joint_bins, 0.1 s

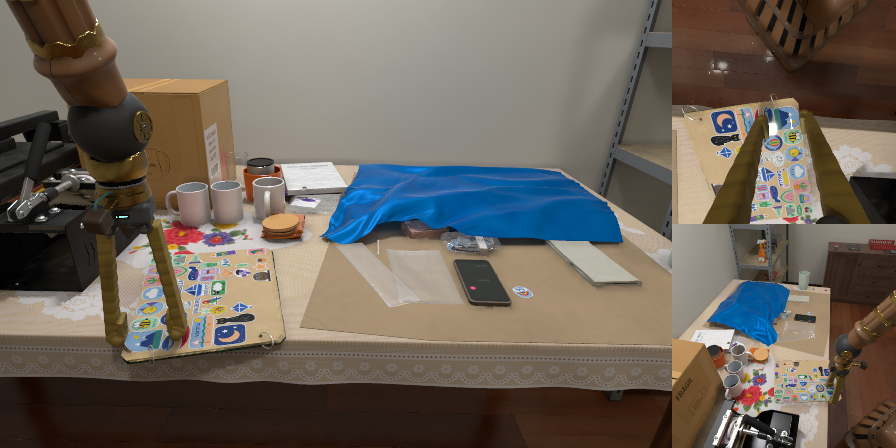R joints -38 17 139 3 24 -23, 422 318 28, -2 1 -100, -85 53 2, 63. Camera 244 -287 462, 64 65 -41, 72 -70 1

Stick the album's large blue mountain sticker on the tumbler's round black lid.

128 128 128 128 128 128 108
